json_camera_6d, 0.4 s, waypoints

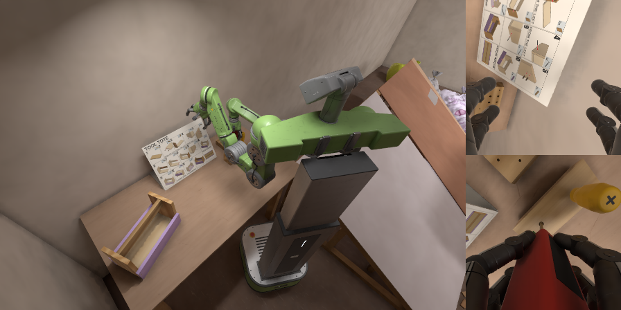R 4 -102 1404, -1 70 71, 100 -1 2, 17, tips 22 -15 144, 18 18 146, -18 15 145, -18 -17 145. L -202 -208 1266, -36 30 88, -77 -63 -10, 106, tips 18 61 147, 18 -61 147, -18 -61 147, -18 61 147. Base. Camera 1158, 3 -68 -74
{"right": {"position": [0.004, -0.102, 1.404], "rotation": [-0.020, -0.714, 0.700, 1.000, -0.010, 0.018], "gripper": 0.017, "thumb": [0.022, -0.015, 0.144], "index": [0.018, 0.018, 0.146], "middle": [-0.018, 0.015, 0.145], "ring": [-0.018, -0.017, 0.145]}, "left": {"position": [-0.202, -0.208, 1.266], "rotation": [-0.521, 0.719, -0.460, -0.773, -0.626, -0.104], "gripper": 0.106, "thumb": [0.018, 0.061, 0.147], "index": [0.018, -0.061, 0.147], "middle": [-0.018, -0.061, 0.147], "ring": [-0.018, 0.061, 0.147]}, "base": [0.000, 0.000, 0.000]}

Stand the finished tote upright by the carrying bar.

{"right": {"position": [0.004, -0.079, 1.428], "rotation": [-0.019, -0.715, 0.699, 1.000, -0.009, 0.018], "gripper": 0.002, "thumb": [0.018, 0.017, 0.125], "index": [0.018, -0.032, 0.110], "middle": [-0.018, -0.030, 0.111], "ring": [-0.018, 0.030, 0.110]}, "left": {"position": [-0.201, -0.208, 1.264], "rotation": [-0.520, 0.720, -0.459, -0.774, -0.625, -0.103], "gripper": 0.106, "thumb": [0.018, 0.062, 0.147], "index": [0.018, -0.061, 0.147], "middle": [-0.018, -0.061, 0.147], "ring": [-0.018, 0.061, 0.147]}, "base": [0.000, 0.000, 0.000]}
